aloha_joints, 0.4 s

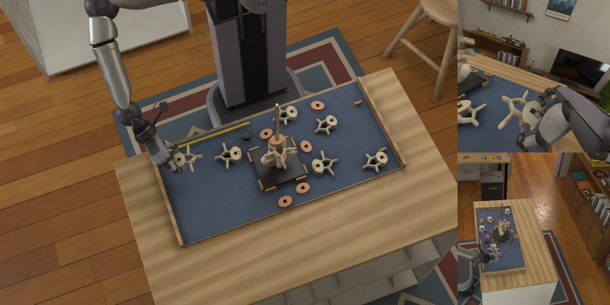R joints 46 101 94 100 1 -21 -64, 402 -381 887, 16 53 -83, 99 -13 11, 25, tips 13 14 92, 14 66 92, 5 37 54, -9 35 48. Torso joints 808. Base. Camera 1181 -386 2475, -43 8 -90, 33 94 -7
[0.803, 1.762, 1.644, 1.751, 0.023, -0.360, -1.114, 0.31, 0.013, 0.014, 0.092, 0.014, 0.066, 0.092, 0.005, 0.037, 0.054, -0.009, 0.035, 0.048, 0.808, 0.000, 0.000, 0.000]

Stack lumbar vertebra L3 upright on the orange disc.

[1.534, 1.973, 1.071, 2.065, 0.623, 0.010, -1.491, 0.13, 0.015, 0.033, 0.085, 0.017, 0.045, 0.083, 0.005, 0.037, 0.053, -0.009, 0.036, 0.047, 0.808, 0.000, 0.000, 0.000]
